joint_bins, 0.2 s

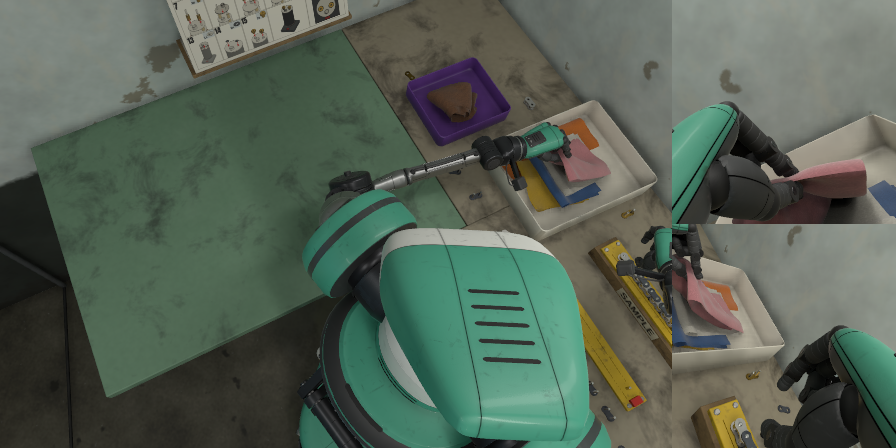R joints 61 54 -60 114 51 -52 29, 537 -111 1025, 22 13 -97, 84 49 26, 16, tips 15 25 124, 15 69 125, 7 44 74, -10 40 66, -21 39 59. L joints 26 31 -28 85 49 -12 -1, 648 158 931, 59 -38 -71, -72 14 -68, 0, tips 16 -38 125, 18 -53 126, 6 -45 63, -10 -43 56, -22 -42 51. Torso joints 312. Base. Camera -188 -19 2042, 24 31 -92, 79 -61 0

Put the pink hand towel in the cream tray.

128 128 128 128 128 128 128 44 128 128 128 128 128 128 128 128 128 128 128 128 128 128 128 121 127 133 132 123 123 130 1 128 128 128 128 128 128 128 128 128 128 128 128 128 128 128 128 128 128 128
